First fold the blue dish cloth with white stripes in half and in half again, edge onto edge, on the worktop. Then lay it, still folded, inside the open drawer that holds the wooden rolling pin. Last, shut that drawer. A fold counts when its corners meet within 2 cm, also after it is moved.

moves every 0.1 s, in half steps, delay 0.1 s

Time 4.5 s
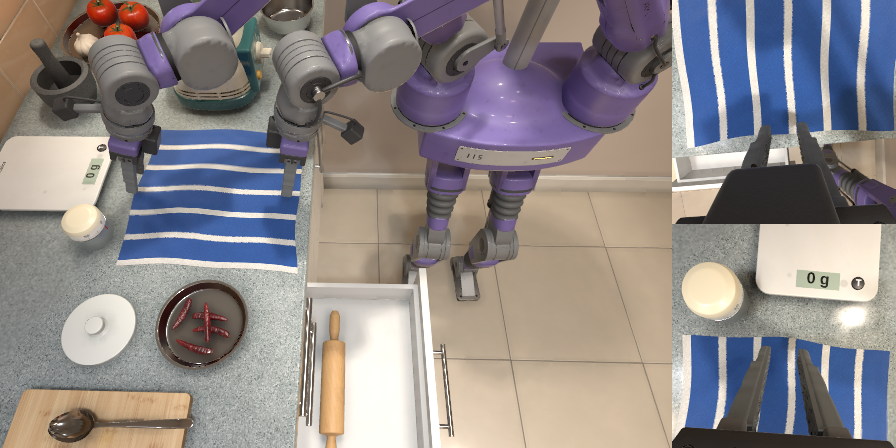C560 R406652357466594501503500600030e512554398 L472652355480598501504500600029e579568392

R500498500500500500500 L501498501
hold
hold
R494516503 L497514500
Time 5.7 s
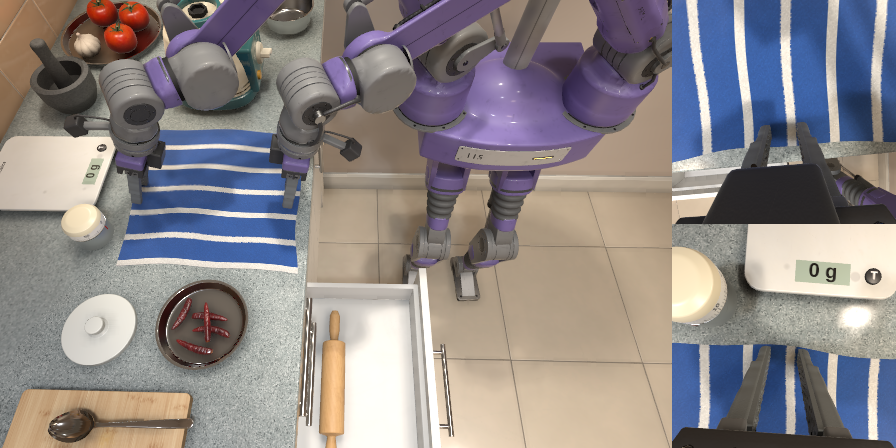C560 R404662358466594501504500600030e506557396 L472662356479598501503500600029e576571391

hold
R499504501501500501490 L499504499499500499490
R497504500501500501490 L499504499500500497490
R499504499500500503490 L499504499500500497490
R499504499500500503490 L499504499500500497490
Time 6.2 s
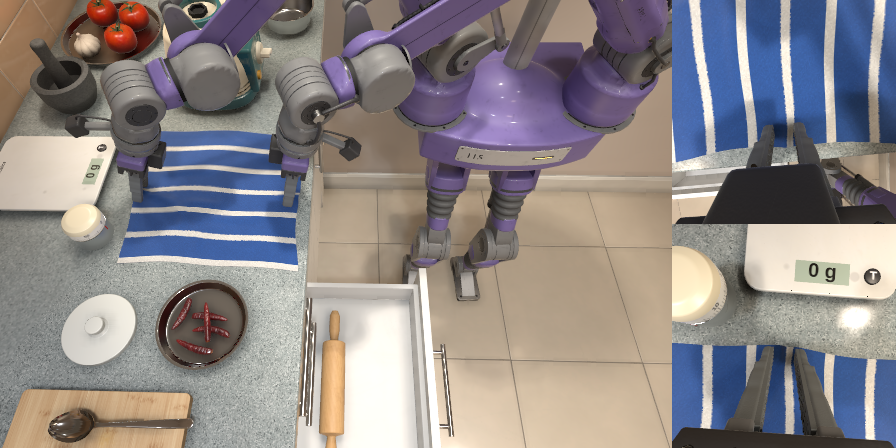C560 R403662359465594502504500600020e507557396 L472662356480598501503500600019e576572391

R500504500500500503500 L497504500500502497500
R499504499500500503490 L497504500500500497490
R499504499500500503493 L499504499500500497494
R499504499500500503495 L500504500500500497500
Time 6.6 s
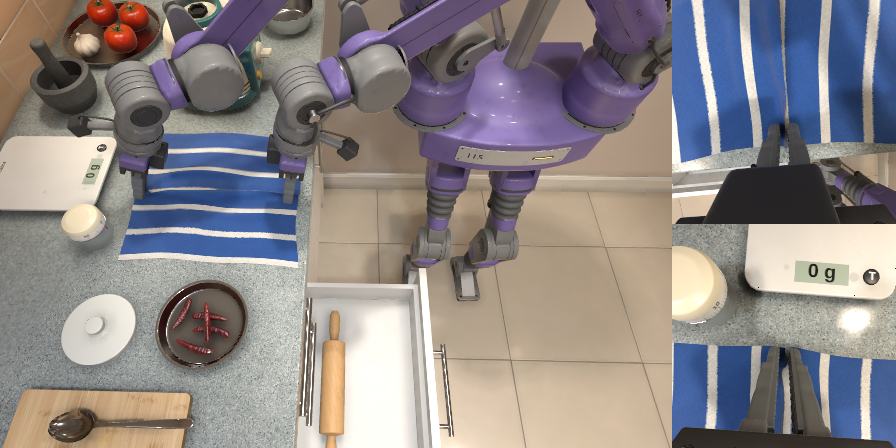C560 R404662358462593501504500600006e507557396 L472662356482598501504500600004e575573391

L499504499499500496495
R499504499501500501500 L499504499500500494500
R497504500501500504500
L499504499500500497500
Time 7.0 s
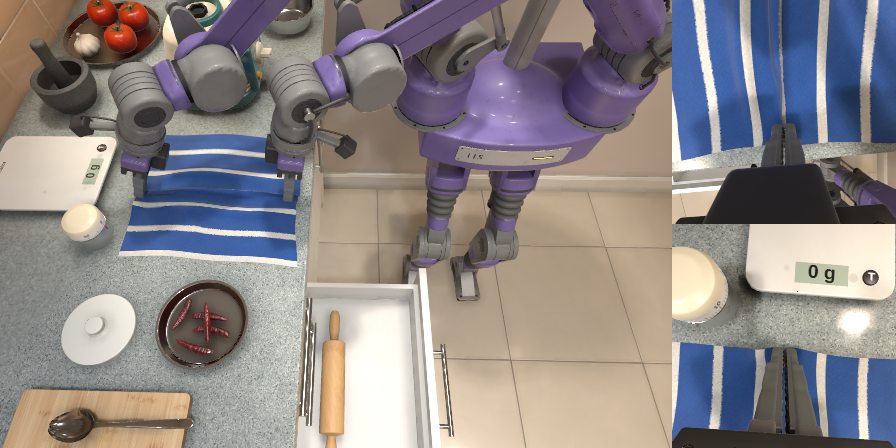C560 R403662358461592502504500600003e508557396 L472662356485599501504500600002e574574391

hold
hold
R499496499500500492500 L499492499501500507500
R499482499500500486500 L499478499501500513500
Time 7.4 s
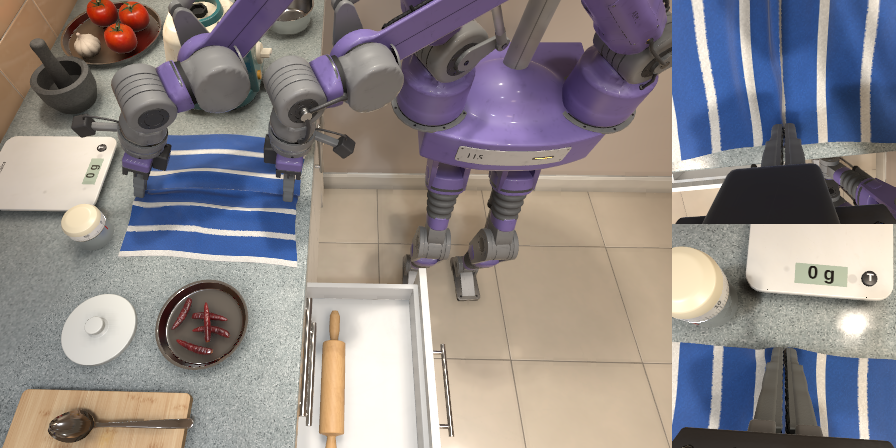C560 R404662358460592502504500600003e508557396 L471662356485599501504500600002e575573391

R499456501 L500454497500500511500
R501434501 L501434499
R503420500 L503420500
R500416500 L500416503
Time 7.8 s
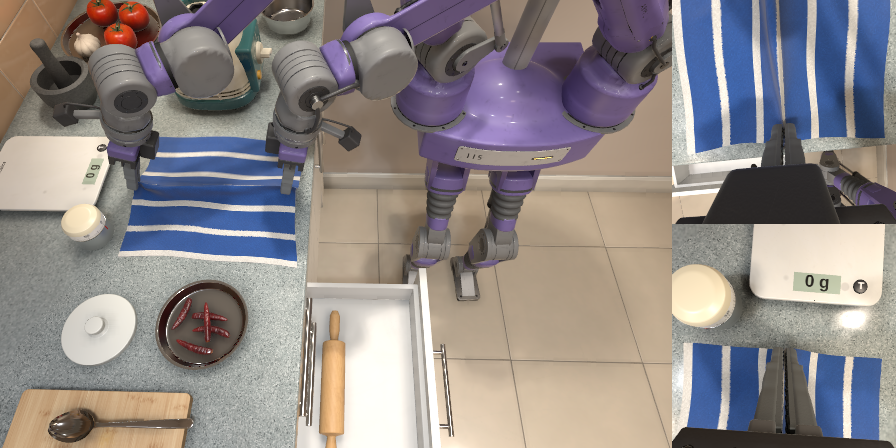C560 R403651358466594502504500600003e511554398 L472652355479598501504500600002e579568392

R499414501 L499414501
R499414501500502500500 L499414499
R500418503500504500500 L500418494500504500500
R500428508499508501500 L500428492499508499500
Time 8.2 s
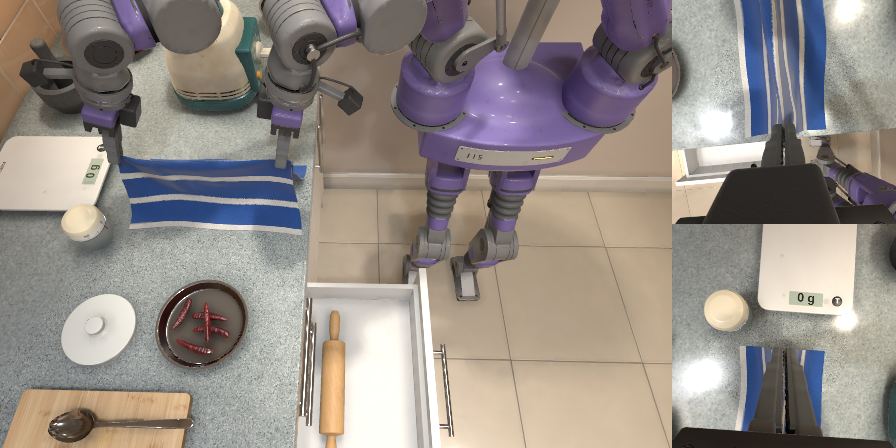C560 R403633359466594502505500600003e516551401 L471633356479598501504500600002e581566393

R500448520499516501500 L497448483493514499500
R500468528497522503500 L494468475490522499500
R501486535497528503500 L492486469486528500500
R506496540494532503500 L489496466483532500500
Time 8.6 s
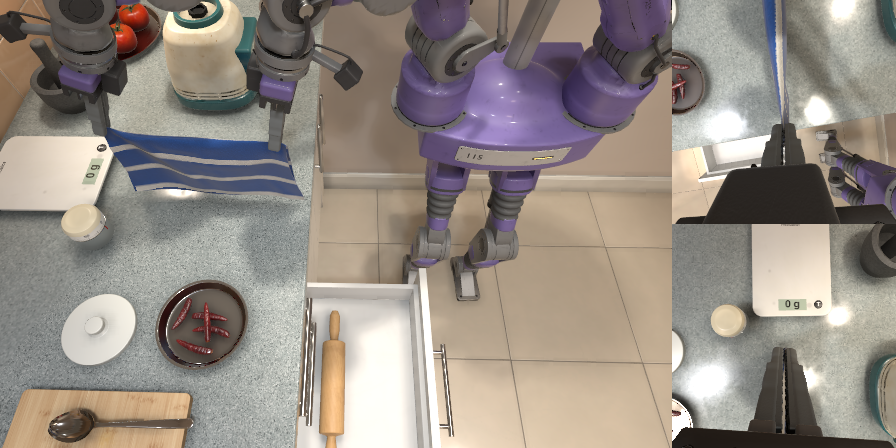C560 R404623363465594505517501598003e519550403 L471623351480598499517505598002e579569392

R508500542494534503500 L484500465480534500500
R510500541496534504500 L483502463479534501500
R513500538496534504500 L482502465479532504500
R516500538496534504500 L479500467480532506500
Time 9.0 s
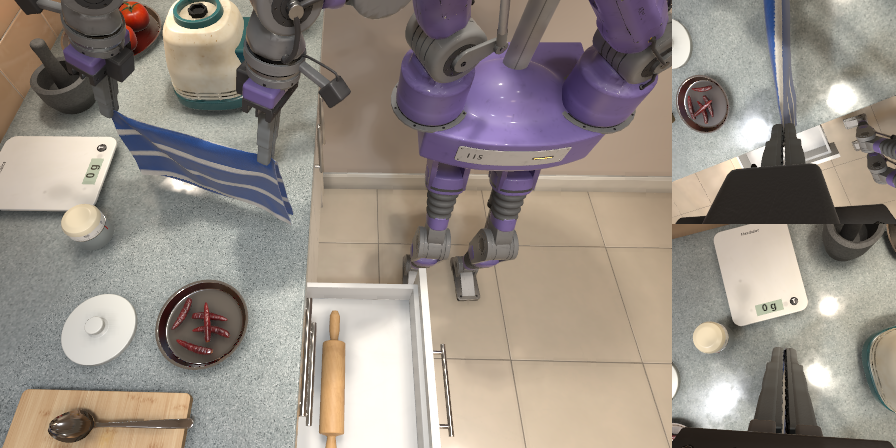C560 R405623372465593510541506591003e523549405 L468623344478597490540519590002e576571391

R517500537499534504500 L477500469480532506500
R518502535499534504500 L476500470480532508500
R520500534497534506500 L473500470482532510500
R524500533497534506500 L472500472482532510500
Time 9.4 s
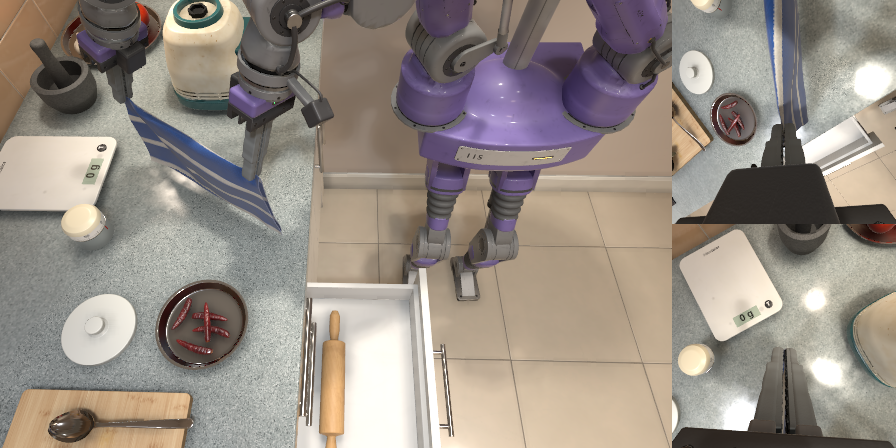C560 R409623380465592517562510578003e527547407 L462623337470594482558533574002e576572390

R525500531499534504500 L469500475483532511500
R525500528499534504500 L467500476483530511500
R527500527497534506500 L466500477484530513500
R530500524497532506500 L466500480486532514500
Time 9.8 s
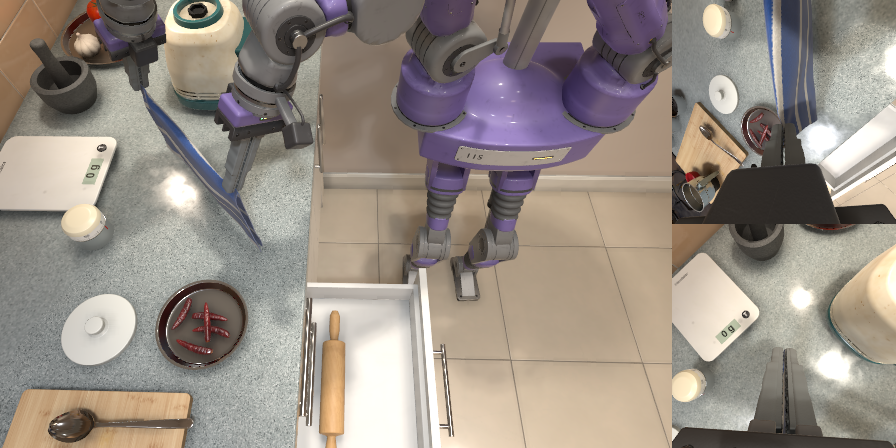C560 R414623386466591524579514560003e531546409 L456623332459589479570546554002e576573388

R533500524500532506500 L463500483487532516500
R533500521500534506500 L462498484487530516500
R533500518500534506500 L460500486489530517500
R534500517500534506500 L460500489489530517500
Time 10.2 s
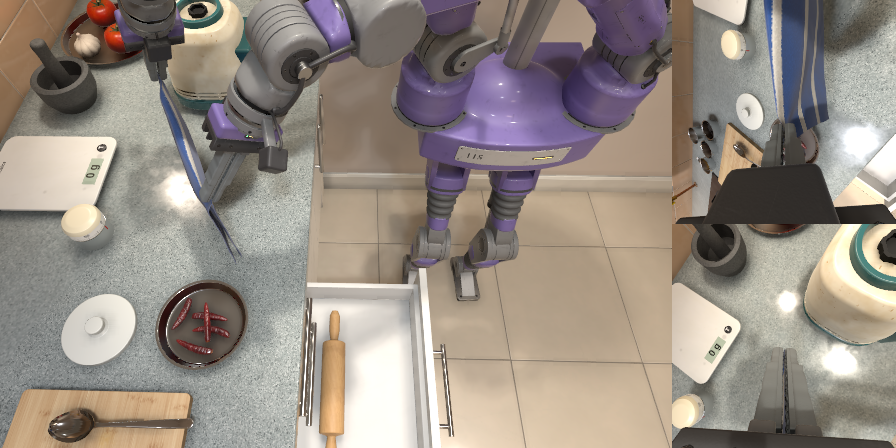C560 R421623391469590531590518539003e535546410 L448623328445581482575558533002e575575386

R535500516500534506500 L459500490490530518500
R534500511500534506500 L459500493492530520500
R533500507501530504500 L463500494493528518500
R528500506503526503500 L467500499496524516500
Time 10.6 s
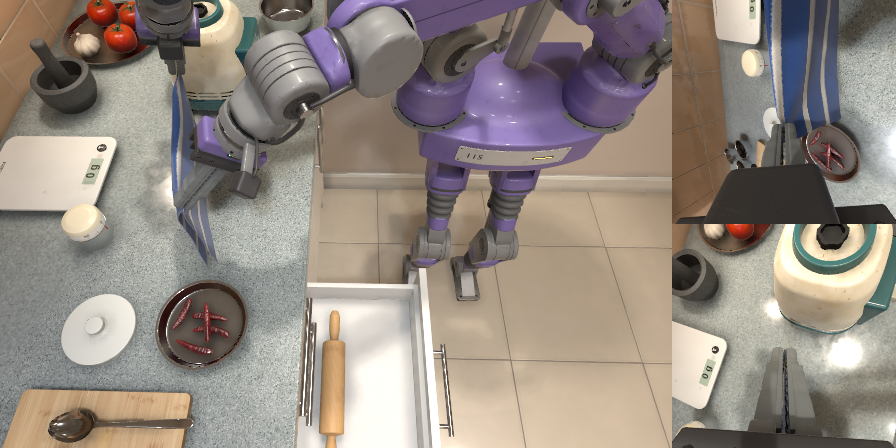C560 R429623394473589538596522515003e538545411 L439623326432572491571569512002e573580382

R521500504501520501500 L476500499497518511500
R511500503500512503500 L486500500499512507500
R504500501 L493500501499506504500
R503500500500502500500
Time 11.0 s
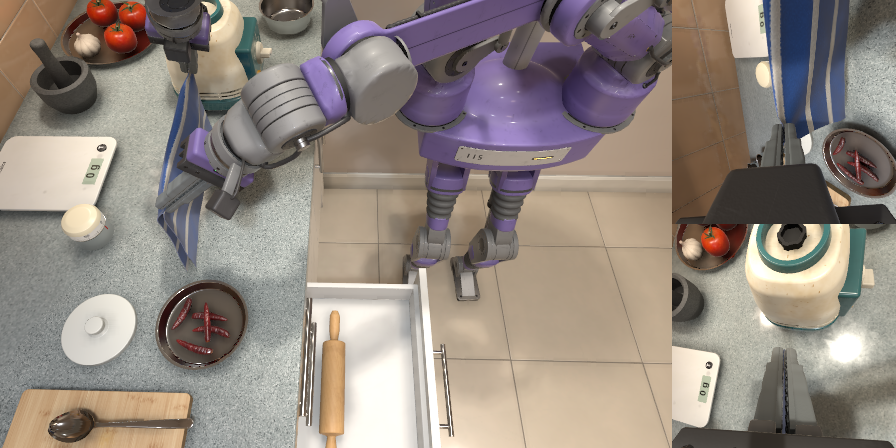C560 R432623394476588542597524504003e539545411 L435623326426567498567574503002e571584380

L500500500
hold
hold
hold
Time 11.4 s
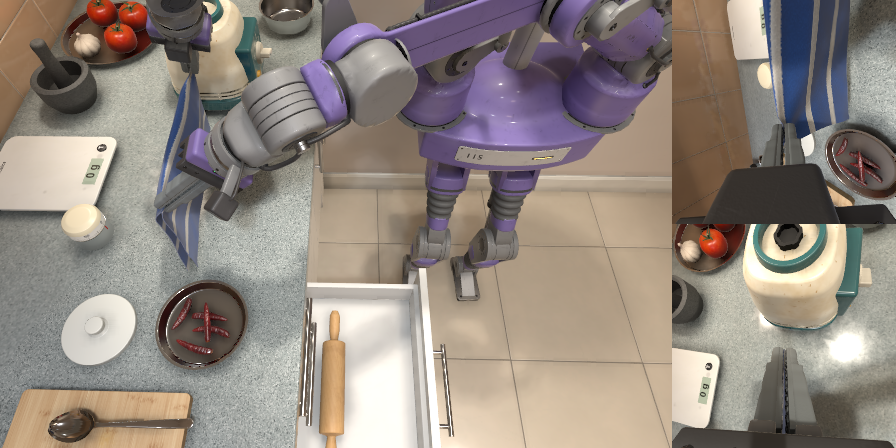C560 R433623394477588542597524503003e539545411 L435623326425567498567575502002e571584380

hold
R520522503501500504500 L520522500
R541544501503500508500 L541544501
R555552501504502513500 L557552503
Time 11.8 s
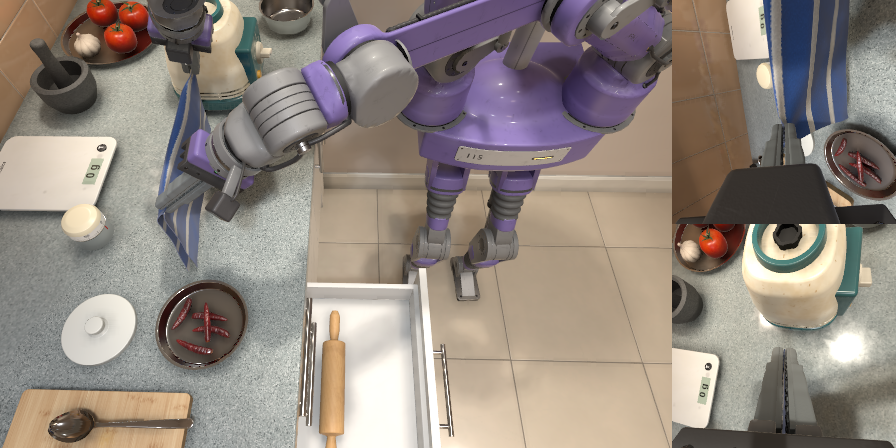C560 R435626395475587542597526503003e541545413 L437626326425567497567575503002e575579381

R558552501506502517500 L562552503
R561554501506502520500 L562554503
R564554501506504520500 L562554503
R565554503506504520500 L564554501
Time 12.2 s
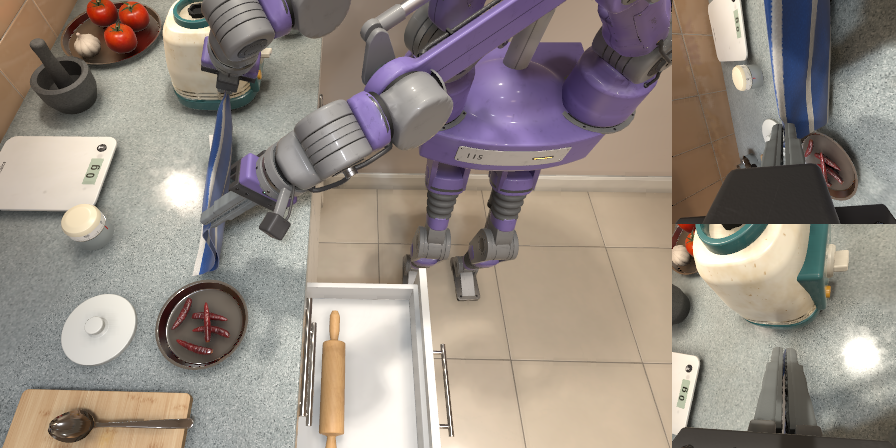C560 R448637395465581546592538503003e548545417 L450638327425566497566575502002e583571382

R565554503506504520500 L564554501
R559552503504504521500 L561554501
R555548501504504521500 L558550501
R552540501504502513500 L552542501
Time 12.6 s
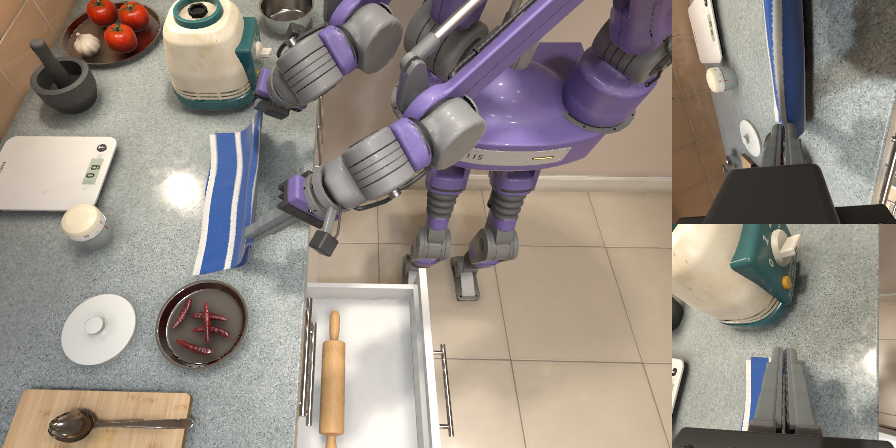C560 R461649396453573550585553503003e548545418 L463649327425566497566575502002e588567382

R549534501 L548534500
R545530503500500500500 L544528501
R541526501500500500518 L540522503500500500518
R527514501 L525512503
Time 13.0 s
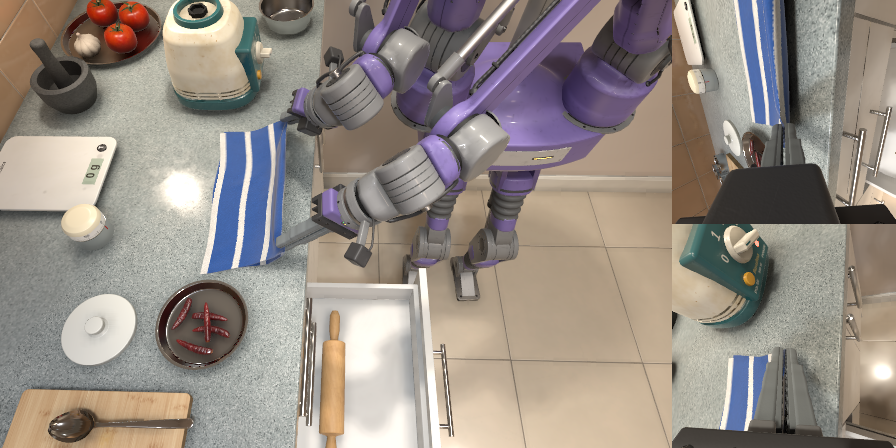C560 R471656396450570552582556503003e546545417 L474656328425566498566575503002e591565381

hold
L500502500
hold
hold
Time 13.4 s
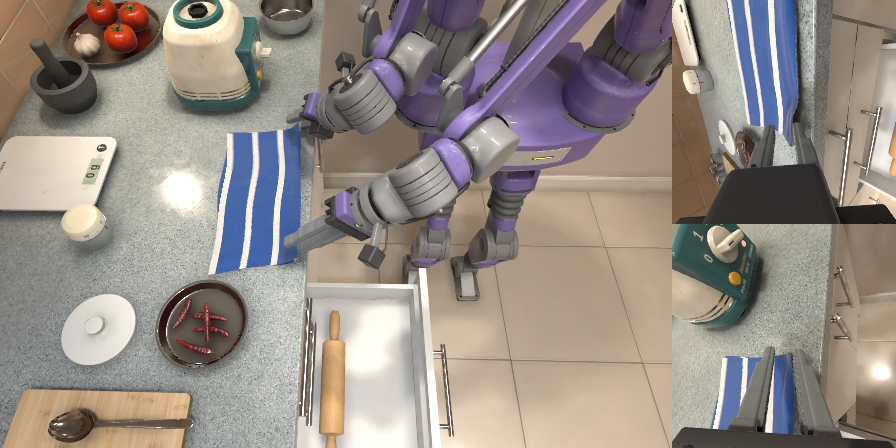C560 R473657396451570552583556503021e546545417 L476657328425566497566575502020e592565381

hold
hold
R507488487500488492503 L516480501504494499504
R513476473499474484506 L530460504507490496507
R509470466497468480500 L528460511511484494500
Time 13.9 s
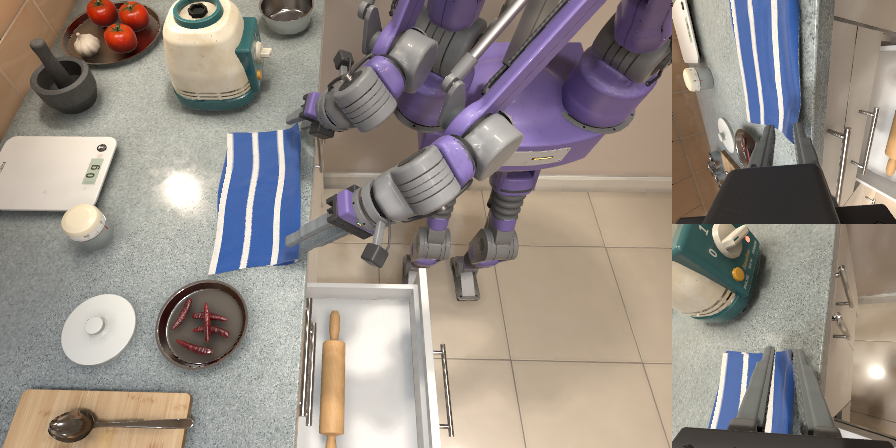C560 R475654393450573547585551510027e550545423 L479653328426568497567574507020e595562383

R499474465497468480500 L516474518516478496508
R486484469497468480500 L501486516517474494500
R480496475499466482500 L497494511518474493510
R475500475499466482500 L499498513518474493500
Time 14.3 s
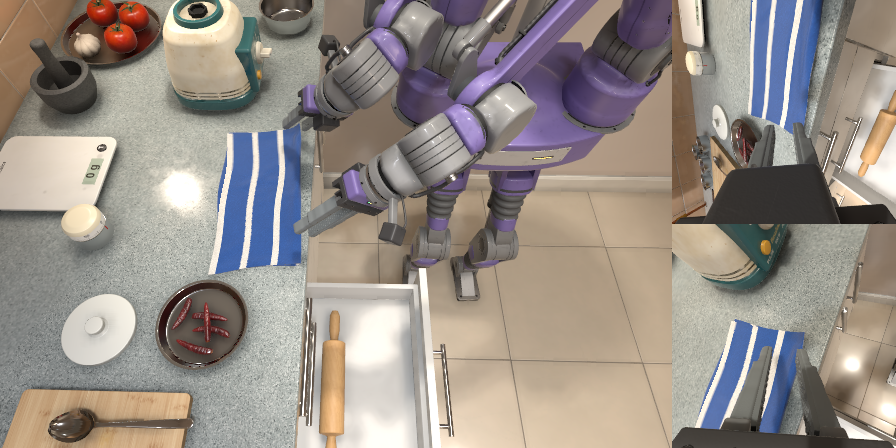C560 R473651387452581534587539531027e556546430 L480649331430571492567569528023e598558388

R469500472500468480500 L499498516520474494508
R466498469499468479500 L496498516520474494500
R466500469497468480503 L494498517518474493500
R469500472499468482500 L494498517518474493500
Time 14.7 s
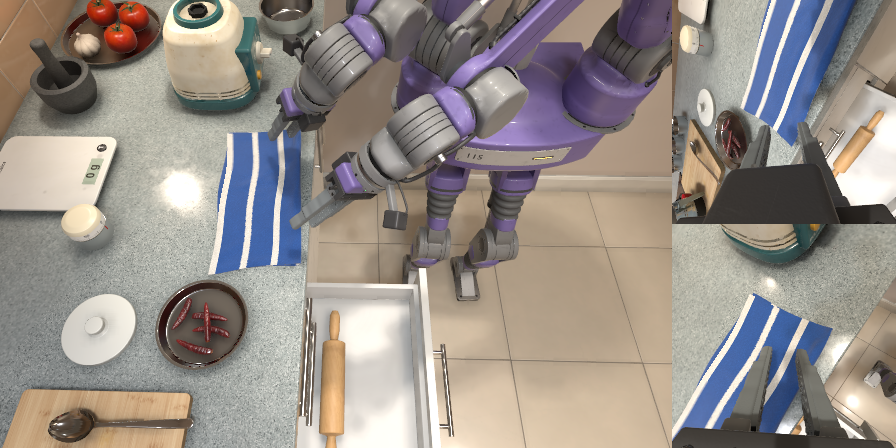C560 R466651380458588523582526550030e556546426 L480649335436576490563560549031e597557390

R473500476499468482500 L496498516518474493500
R476502476499468482500 L496500516518474493503
R476502476499466482500 L497502517518474493500
R476502476497466480500 L496502518518474493500
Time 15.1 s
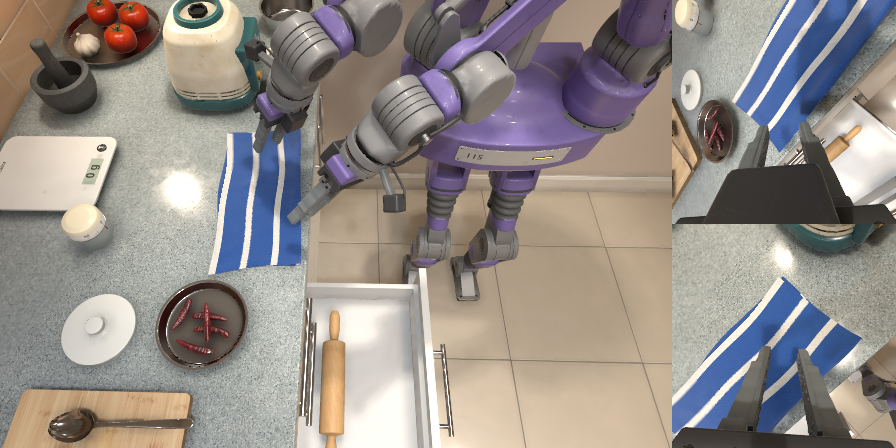C560 R460651375467593513571516569030e552545421 L479649338442580488554549568034e596557391

R475502477499468479500 L494502520520474494500
R476502479500468480500 L493502521520474494500
R477502477499468482500 L493502524518474493500
R479502479497468480500 L493502527518474493500
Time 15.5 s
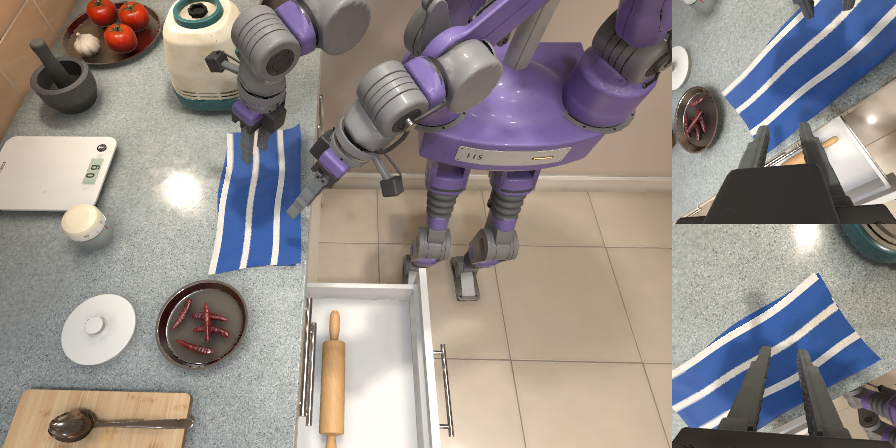C560 R455651370479598505554507584030e545545415 L478649343448585489541536584034e595558393

R479502479499468479500 L493504527518474493500
R477502477500468480500 L492506528518474493500
R476504479499468482500 L492506528518474493500
R476504479499468482500 L492504528520474494500
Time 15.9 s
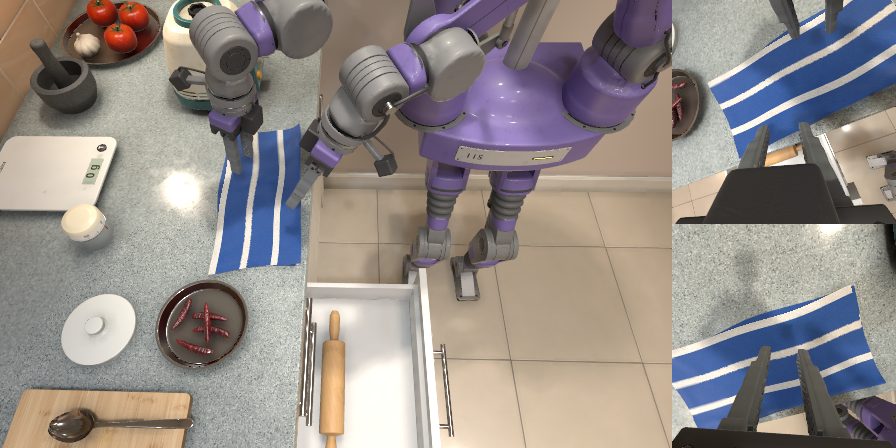C560 R451652366491600501536502593030e538545411 L476650348453588491527524593034e593558393

R476502479497468480500 L490504533520474494500
R476502479499468479500 L489506534518474493500
R476504479500468480500 L490508535518474493500
R476504479499468482500 L490508533518474493500
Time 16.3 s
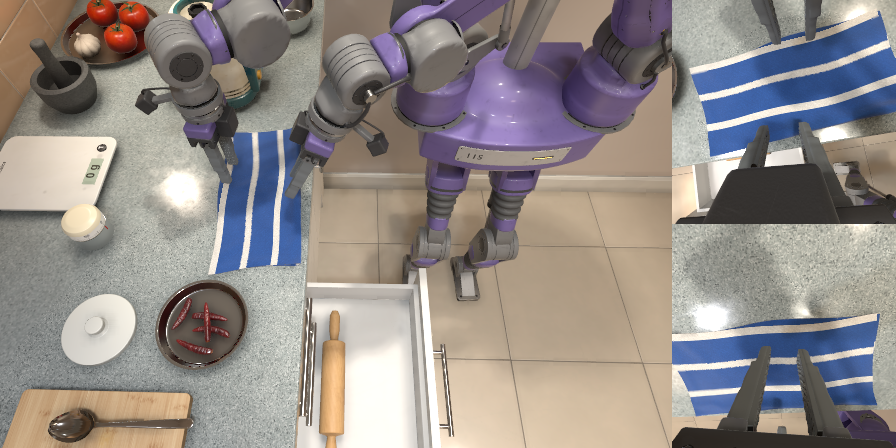C560 R445653361508600500510499599030e524549403 L474651356460591496507508599034e589560395

R479502482497472483500 L493506527517478494500
R487502490499484490500 L494502517510488496500
L499500507504496499500
hold
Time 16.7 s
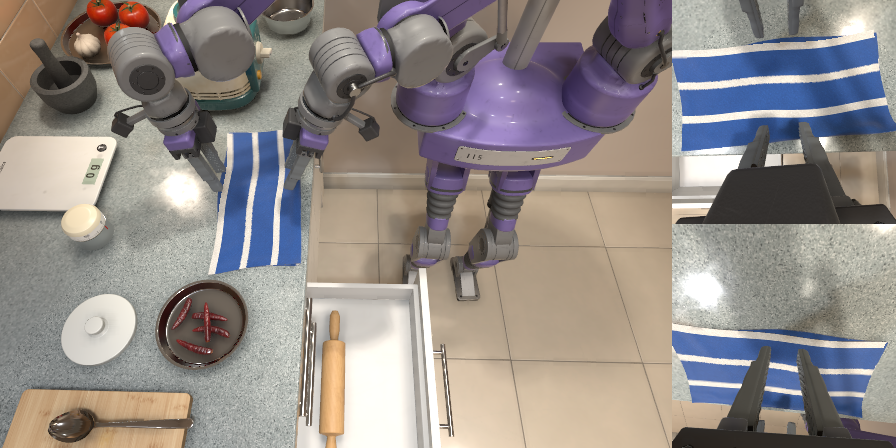C560 R442653359515599501497500600030e517551400 L473652360463593499497500600034e587561395

R501498499500500500500
R501502499500500500511 L500504500
R506518494 L499516499
R511532492500500500510 L500530497
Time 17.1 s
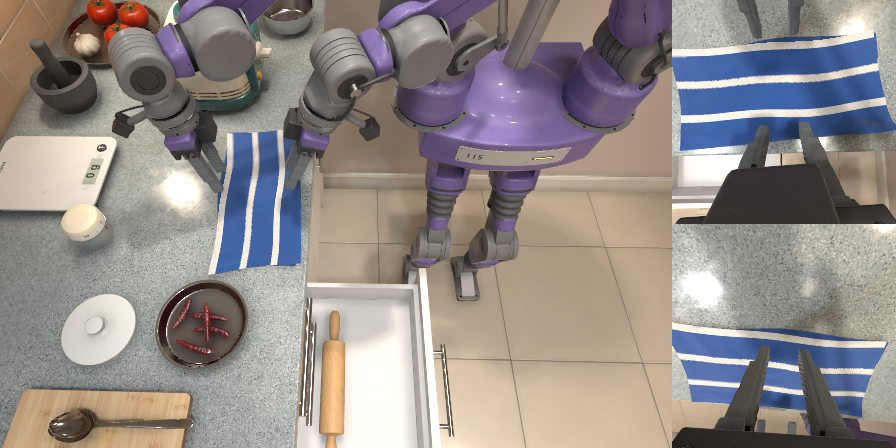C560 R443654358515599501497500600041e517552400 L473653360463593499497500600034e587562395

R510536493 L501536496
R507534496 L503538497
R503532497 L503534497
R501528499 L503530497499502501500
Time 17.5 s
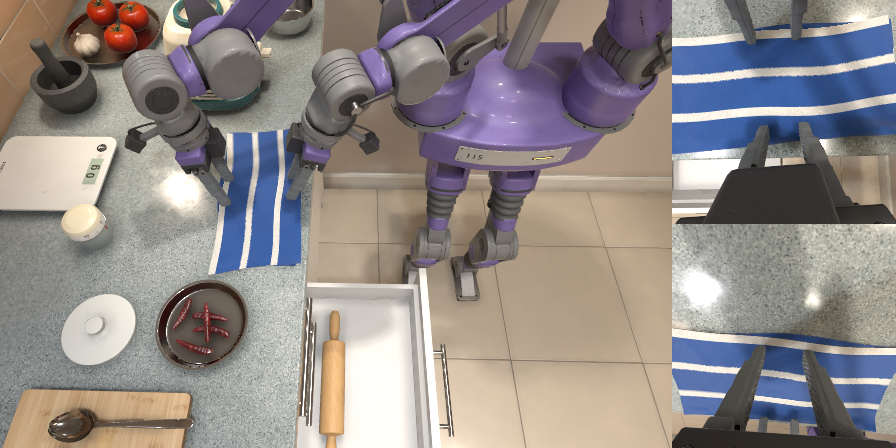C560 R445662357515599501497500600042e514553398 L473661359462593499497500600034e584564393

R500516500 L500518497
hold
L499512499500500497500
hold
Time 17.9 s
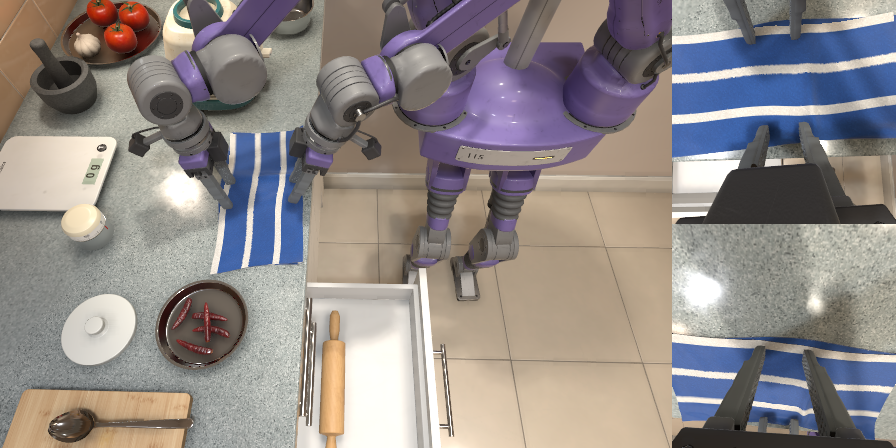C560 R445662357515599500497500600042e514553398 L474662359461592499497500600034e584564393

hold
R499512499500500500490 L497512497500500497490
R499512499500500500490 L497514497500500494490
R499512499501500501490 L499514499500500494490
R499512499500500503490 L497514497500500494490
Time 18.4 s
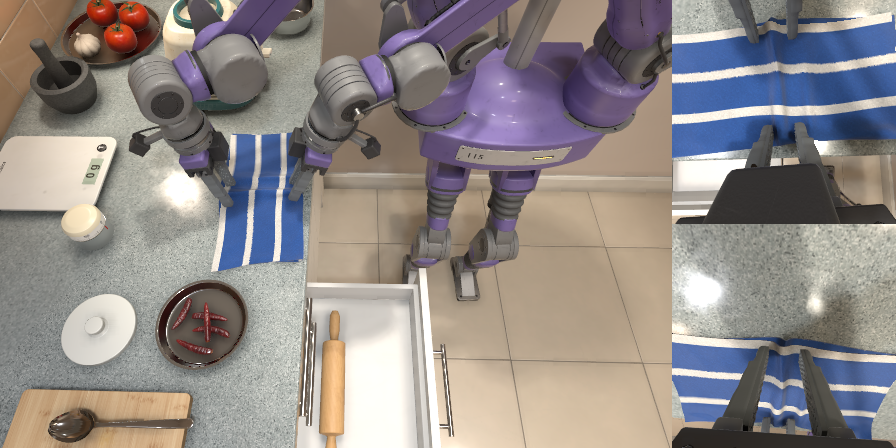C560 R445662357514599501497500600033e514553398 L474662359463593499497500600024e584564393

R497510497500500503490 L497512497
R496510499500500503490 L497510497500500494490
R496506499500500503490 L499508499500500494493
R497504500500500503492 L499506499500500494493
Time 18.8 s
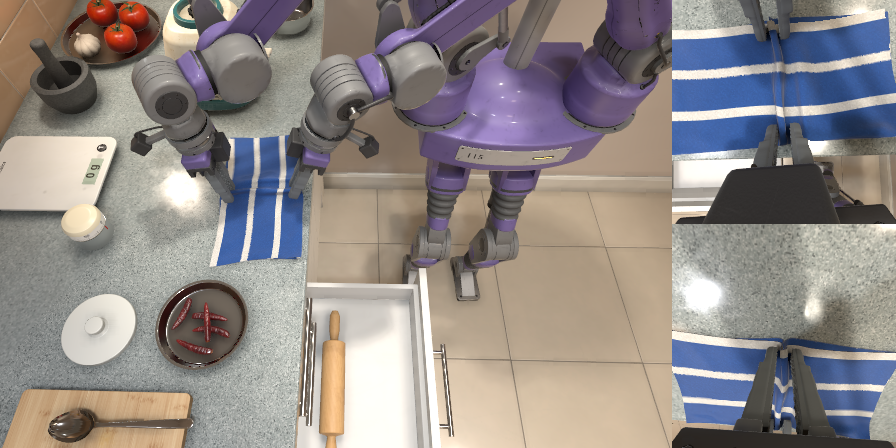C560 R445662357512599501497500600014e516553398 L474662359465594499497500600008e583565393

R499504499500500503493
L497506500500500497500
R497504500500500503500 L497506500500500497500
R497504500 L499506501500500494500
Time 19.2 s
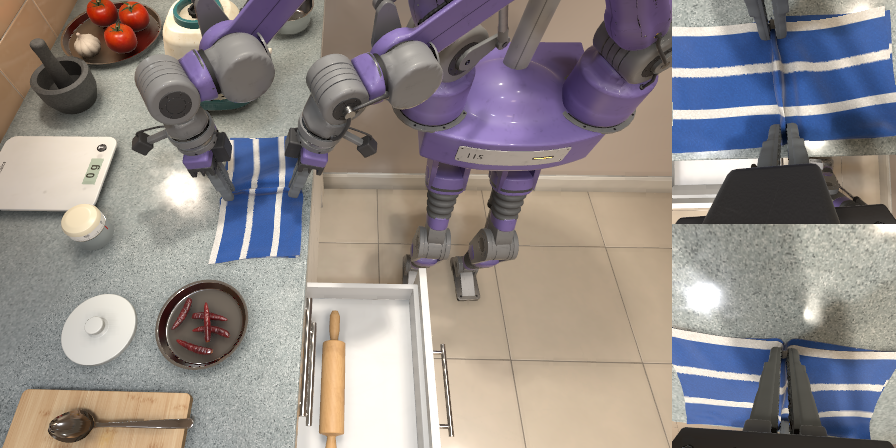C560 R445662357510599500496500600007e516552399 L474662358467594499497500600007e583565393

R497504500500502503500
R497504500500502503500
R497504500500500503500 L500506500500500497500
hold
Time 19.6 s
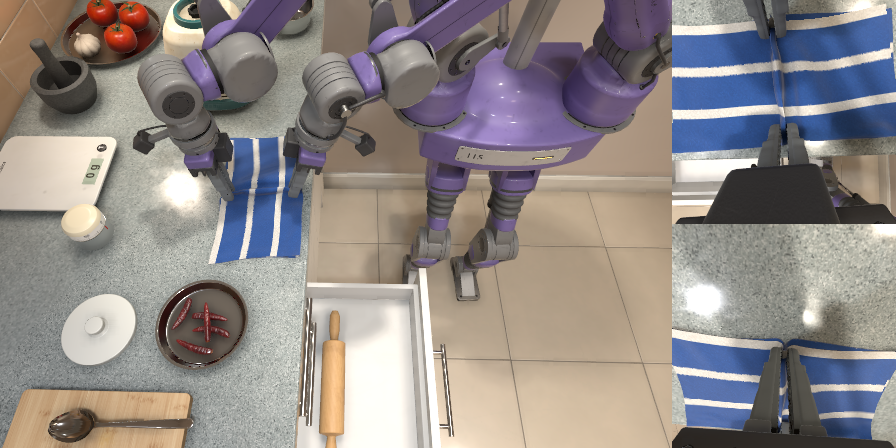C560 R445662357508600500497500600007e517552399 L474662359469595499497500600007e582566393

hold
hold
R499500499500500492505
R499496501501500484521
